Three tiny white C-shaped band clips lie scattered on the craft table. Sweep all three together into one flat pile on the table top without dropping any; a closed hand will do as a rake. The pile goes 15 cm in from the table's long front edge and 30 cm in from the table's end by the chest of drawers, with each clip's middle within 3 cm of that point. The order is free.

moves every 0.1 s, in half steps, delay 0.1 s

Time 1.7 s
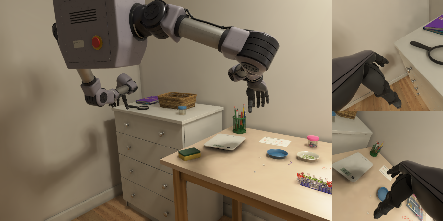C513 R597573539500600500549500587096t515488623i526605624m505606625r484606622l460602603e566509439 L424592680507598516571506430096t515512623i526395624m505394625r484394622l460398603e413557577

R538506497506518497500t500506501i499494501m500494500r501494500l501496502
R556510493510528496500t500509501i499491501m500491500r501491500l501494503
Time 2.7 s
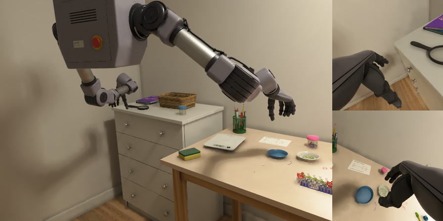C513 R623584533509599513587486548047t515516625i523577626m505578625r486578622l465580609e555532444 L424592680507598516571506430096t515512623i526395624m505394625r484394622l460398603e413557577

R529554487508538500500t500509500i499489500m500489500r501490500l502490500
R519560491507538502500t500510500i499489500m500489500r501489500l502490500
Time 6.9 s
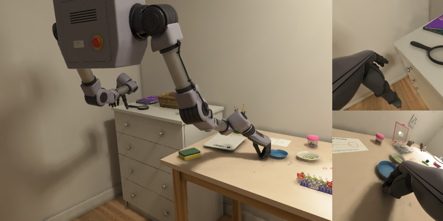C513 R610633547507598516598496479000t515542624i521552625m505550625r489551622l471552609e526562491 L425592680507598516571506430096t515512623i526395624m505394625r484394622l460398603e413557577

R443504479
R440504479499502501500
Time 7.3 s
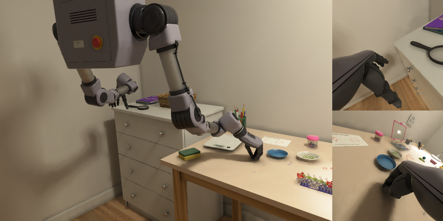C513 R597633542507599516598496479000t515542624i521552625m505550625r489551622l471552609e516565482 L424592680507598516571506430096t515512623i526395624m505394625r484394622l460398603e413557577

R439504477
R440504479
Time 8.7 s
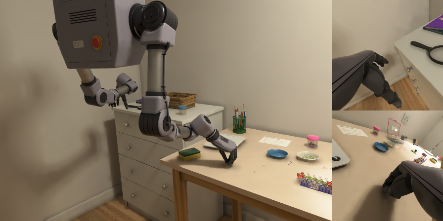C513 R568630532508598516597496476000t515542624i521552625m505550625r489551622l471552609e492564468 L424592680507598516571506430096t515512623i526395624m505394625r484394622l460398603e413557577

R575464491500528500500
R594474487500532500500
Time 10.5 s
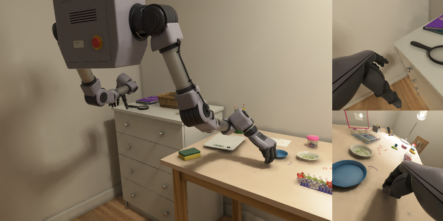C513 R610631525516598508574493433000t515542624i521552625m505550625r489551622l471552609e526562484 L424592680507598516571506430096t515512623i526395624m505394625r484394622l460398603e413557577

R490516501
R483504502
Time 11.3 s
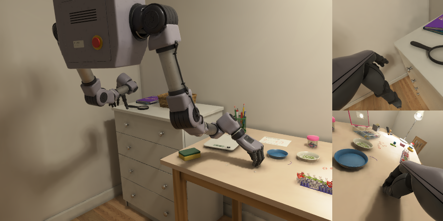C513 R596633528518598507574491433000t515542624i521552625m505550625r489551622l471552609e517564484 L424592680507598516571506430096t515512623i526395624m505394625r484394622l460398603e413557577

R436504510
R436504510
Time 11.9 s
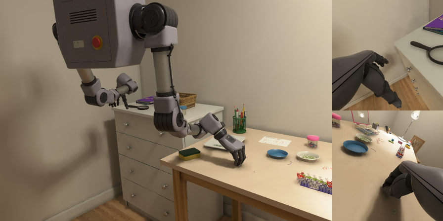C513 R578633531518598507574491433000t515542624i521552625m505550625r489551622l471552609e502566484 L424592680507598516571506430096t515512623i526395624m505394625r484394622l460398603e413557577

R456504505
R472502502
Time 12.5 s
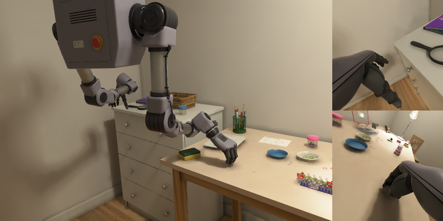C513 R571630532518598507572492432000t515542624i521552625m505550625r489551622l471552609e495566484 L424592680507598516571506430096t515512623i526395624m505394625r484394622l460398603e413557577

R541466459500528500500
R555472447500530500500
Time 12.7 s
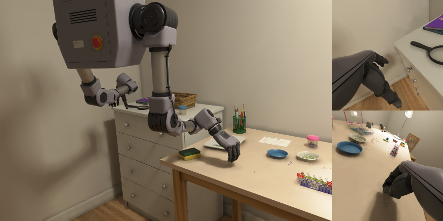C513 R574627529518598506568492427000t515542624i521552625m505550625r489551622l471552609e497566483 L424592680507598516571506430096t515512623i526395624m505394625r484394622l460398603e413557577

R565482438500532500500
R567492436500532500500
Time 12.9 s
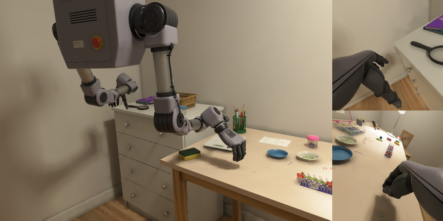C513 R580625523519598504559492420000t515542624i521552625m505550625r489551622l471552609e502566481 L424592680507598516571506430096t515512623i526395624m505394625r484394622l460398603e413557577

R564502436499532501500
R558508442499532501500
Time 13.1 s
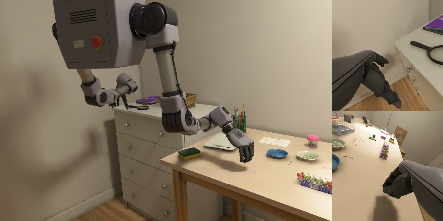C513 R587624516519598502549492413000t515542624i521552625m505550625r489551622l471552609e509565478 L424592680507598516571506430096t515512623i526395624m505394625r484394622l460398603e413557577

R546510455500528500500
R530508473499520499500
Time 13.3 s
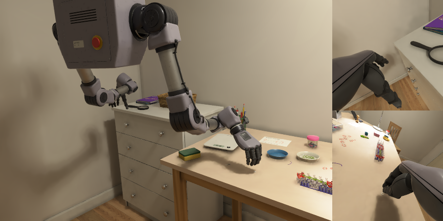C513 R593626509519598500537492407000t515542624i521552625m505550625r489551622l471552609e519564476 L424592680507598516571506430096t515512623i526395624m505394625r484394622l460398603e413557577

R513506485
R504502496500504500500
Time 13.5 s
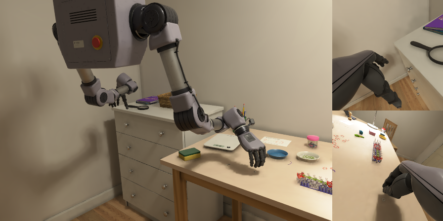C513 R595626507519598498533492406000t515542624i521552625m505550625r489551622l471552609e520563477 L424592680507598516571506430096t515512623i526395624m505394625r484394622l460398603e413557577

hold
hold
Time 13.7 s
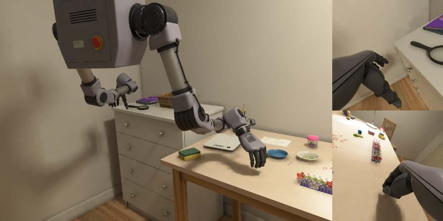C513 R595626507519598498532492406000t515542624i521552625m505550625r489551622l471552609e521563477 L424592680507598516571506430096t515512623i526395624m505394625r484394622l460398603e413557577

R499518501
R499536501
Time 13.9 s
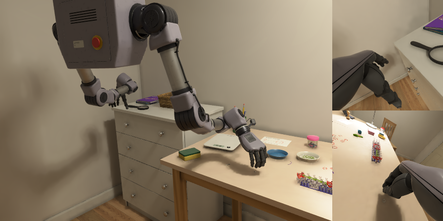C513 R595628507519598498532492406000t515542624i521552625m505550625r489551622l471552609e521563477 L424592680507598516571506430096t515512623i526395624m505394625r484394622l460398603e413557577

R499538501
R499528501
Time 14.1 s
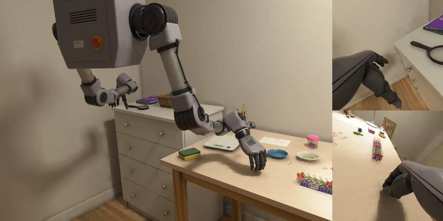C513 R595632507519598498532492406000t515542624i521552625m505550625r489551622l471552609e521563479 L424592680507598516571506430096t515512623i526395624m505394625r484394622l460398603e413557577

R494516505500498500500
R485506511
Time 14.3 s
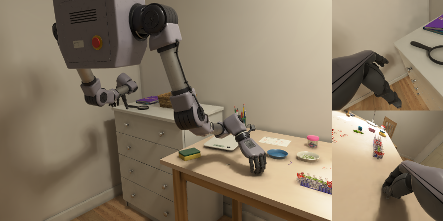C513 R595633508519598498533492406000t515542624i521552625m505550625r489551622l471552609e520563480 L424592680507598516571506430096t515512623i526395624m505394625r484394622l460398603e413557577

R474504521
R463504528
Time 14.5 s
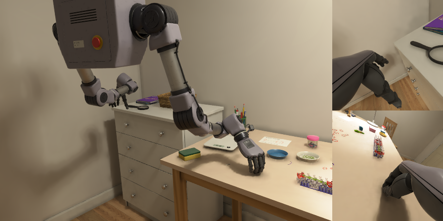C513 R594633509519598498533492406000t515542624i521552625m505550625r489551622l471552609e520564481 L425592680507598516571506430096t515512623i526395624m505394625r484394622l460398603e413557577

R456504535
R452504536
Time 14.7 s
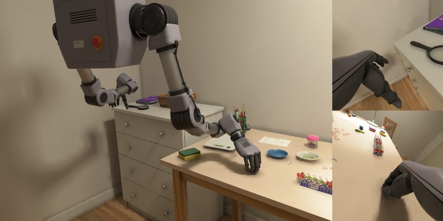C513 R590633512519598498533492406000t515542624i521552625m505550625r489551622l471552609e517564482 L425592680507598516571506430096t515512623i526395624m505394625r484394622l460398603e413557577

R450504537
R450504537
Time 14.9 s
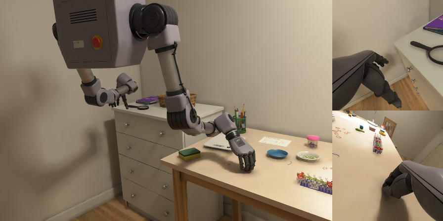C513 R585633516519598498533492406000t515542624i521552625m505550625r489551622l471552609e514565484 L424592680507598516571506430096t515512623i526395624m505394625r484394622l460398603e413557577

R450504537
R450504537
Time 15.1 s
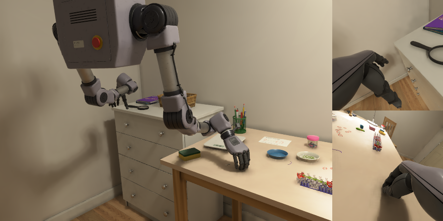C513 R579633521519598498533492406000t515542624i521552625m505550625r489551622l471552609e509566488 L424592680507598516571506430096t515512623i526395624m505394625r484394622l460398603e413557577

R452504536
R457504533
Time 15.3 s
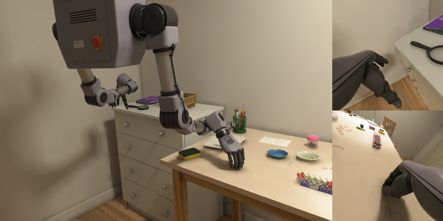C513 R576633523519598498533492406000t515542624i521552625m505550625r489551622l471552609e507566490 L424592680507598516571506430096t515512623i526395624m505394625r484394622l460398603e413557577

R468504524
R478502515
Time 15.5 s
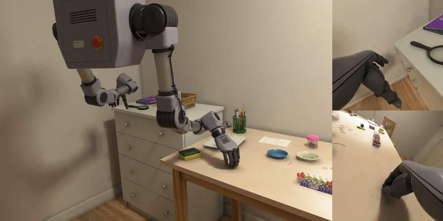C513 R572633527519598498533492406000t515542624i521552625m505550625r489551622l471552609e503566493 L424592680507598516571506430096t515512623i526395624m505394625r484394622l460398603e413557577

R491494505
R500480497
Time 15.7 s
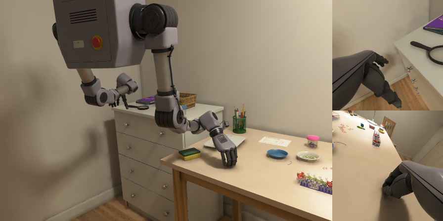C513 R570633528519598498533492406000t515542624i521552625m505550625r489551622l471552609e502566494 L424592680507598516571506430096t515512623i526395624m505394625r484394622l460398603e413557577

R510458491
R518440487
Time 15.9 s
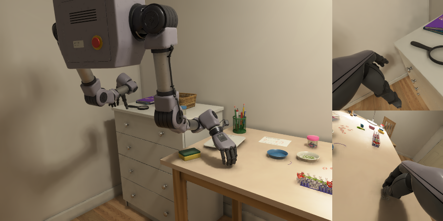C513 R571629527519598498533492406000t515542624i521552625m505550625r489551622l471552609e502566492 L424592680507598516571506430096t515512623i526395624m505394625r484394622l460398603e413557577

R518440487
R516450488
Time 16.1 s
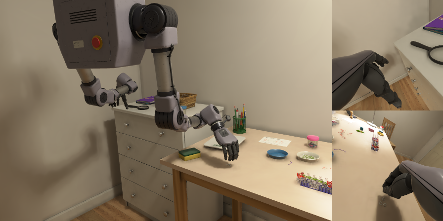C513 R573622526519598499533492406000t515542624i521552625m505550625r489551622l471552609e503566490 L424592680507598516571506430096t515512623i526395624m505394625r484394622l460398603e413557577

R509474492
R503490497
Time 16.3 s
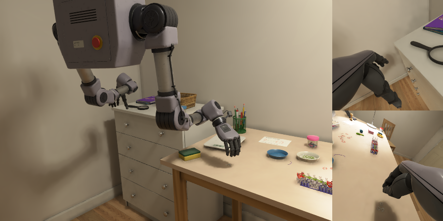C513 R574619525519598499533492406000t515542624i521552625m505550625r489551622l471552609e504566488 L424592680507598516571506430096t515512623i526395624m505394625r484394622l460398603e413557577

hold
hold
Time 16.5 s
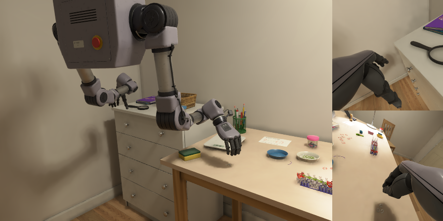C513 R574619525519598498533492406000t515542624i521552625m505550625r489551622l471552609e504566488 L424592680507598516571506430096t515512623i526395624m505394625r484394622l460398603e413557577

R497486494502500496500t501505499i500497499r500501500l500501500
R495470488505500493500t500491502i501510502m500513503r499513503l498511502
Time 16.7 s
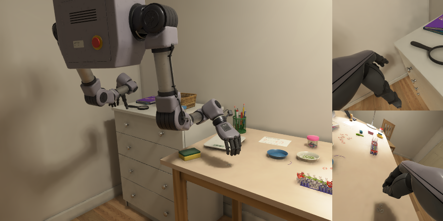C513 R574618525520598499533492406000t515542624i521552625m505550625r489551622l471552609e503566488 L424592680507598516571506430096t515512623i526395624m505394625r484394622l460398603e413557577

R488458481506498489500t499465503i503535503m500538504r497533505l494530501
R485452478508498488500t500449499i505550499m500549501r496545501l491543495
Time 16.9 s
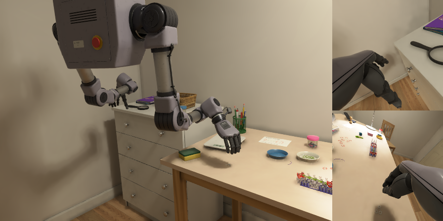C513 R573615523522598500533493406005t515538625i521558627m505558627r488559624l469559611e502566486 L424592680507598516571506430096t515512623i526395624m505394625r484394622l460398603e413557577

R484450474509498486500t500457496i504540496r496540496l492536492
R483450469509498483500m500520497
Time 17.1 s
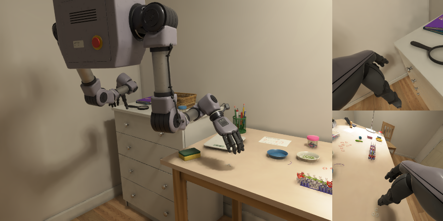C513 R572610521527596503534494406076t515503626i525594628m505592629r485590626l463589609e499566483 L424592680507598516571506430096t515512623i526395624m505394625r484394622l460398603e413557577

R480454467509498483500m500509497r499510497l498507496
R478458464509498486500m500505498
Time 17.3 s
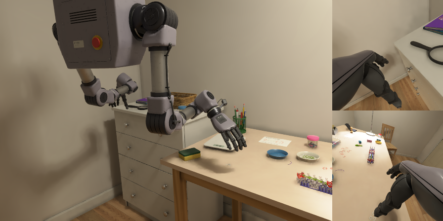C513 R570604518532594507534495406096t515489623i526604624m505603627r484604622l461601604e495566478 L424592680507598516571506430096t515512623i526395624m505394625r484394622l460398603e413557577

R478458461511498485500i500501500
R478462458509498483500l500501500
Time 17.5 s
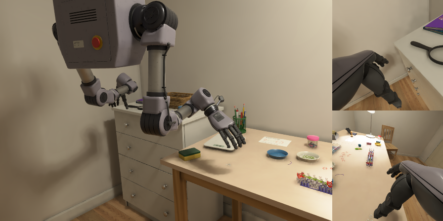C513 R568600514537592511535497406096t515488623i526605624m505606625r484606621l460602603e491565473 L424592680507598516571506430096t515512623i526395624m505394625r484394622l460398603e413557577

R478474464508500488500
R483482472505500490500
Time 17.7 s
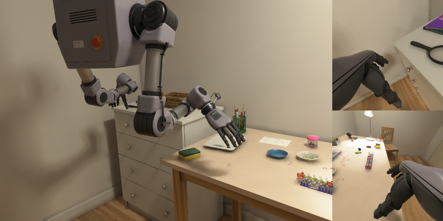C513 R565595509543589514535498406096t515488623i526606624m505606625r484606621l460603603e484563465 L424592680507598516571506430096t515512623i526395624m505394625r484394622l460398603e413557577

R491490484503500494500
hold
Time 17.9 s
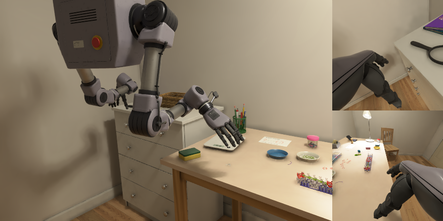C513 R564594508545588515535498406096t515488623i526606624m505606625r484606621l460602603e482562464 L424592680507598516571506430096t515512623i526395624m505394625r484394622l460398603e413557577

hold
hold
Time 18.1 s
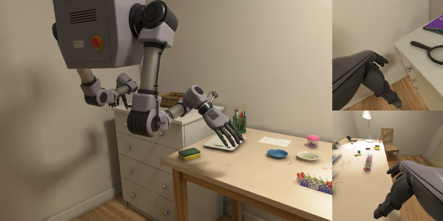C513 R564594507545588515535499406096t515488623i526606624m505606625r484606621l460602603e481562462 L424592680507598516571506430096t515512623i526395624m505394625r484394622l460398603e413557577

hold
hold
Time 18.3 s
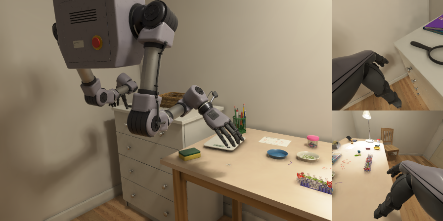C513 R564594507545588515535499406096t515488623i526606624m505606625r484606621l460602603e481562463 L424592680507598516571506430096t515512623i526395624m505394625r484394622l460398603e413557577

hold
hold
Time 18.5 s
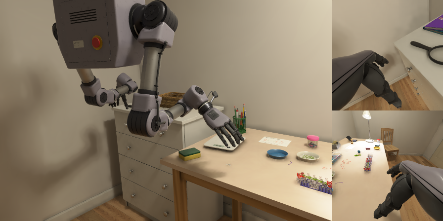C513 R564594507545588515535499406096t515488623i526606624m505606625r484606621l460602603e482562463 L424592680507598516571506430096t515512623i526395624m505394625r484394622l460398603e413557577

hold
hold
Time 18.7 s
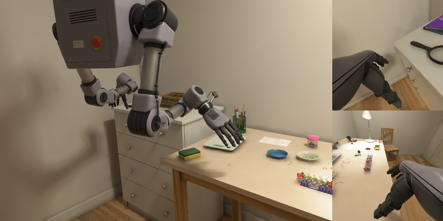C513 R564594507545588515535498406096t515488623i526606624m505606625r484606621l460602603e482562463 L424592680507598516571506430096t515512623i526395624m505394625r484394622l460398603e413557577

hold
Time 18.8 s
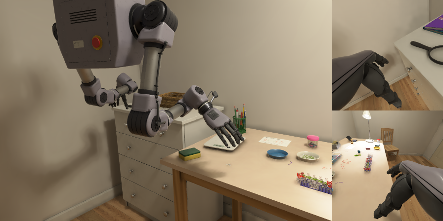C513 R564594507545588515535498406096t515488623i526606624m505606625r484606621l460602603e482562463 L424592680507598516571506430096t515512623i526395624m505394625r484394622l460398603e413557577

hold
hold
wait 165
done
